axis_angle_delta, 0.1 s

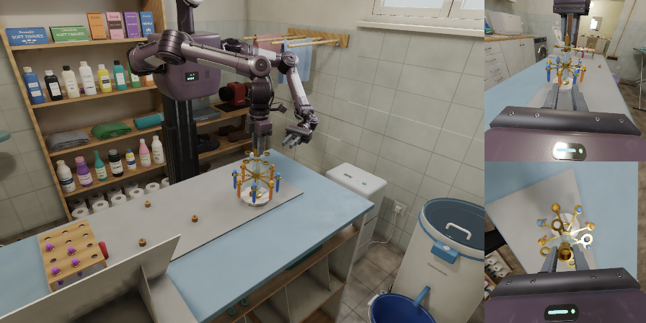R 592 -34 1044, 0 0 -100, 97 -24 0, 29. L 536 190 975, 25 -95 -16, -97 -25 0, 25. Base. Camera 1290 -661 1521, -68 54 -49, 62 79 1

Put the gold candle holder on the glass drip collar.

right position: 0.0 -0.1 -0.3; rotation: -0.01 0.02 -1.00 28.0; gripper: 1.9
left position: 0.0 0.0 0.0; rotation: 0.98 0.21 0.05 0.1
base: 0.0 0.0 0.0
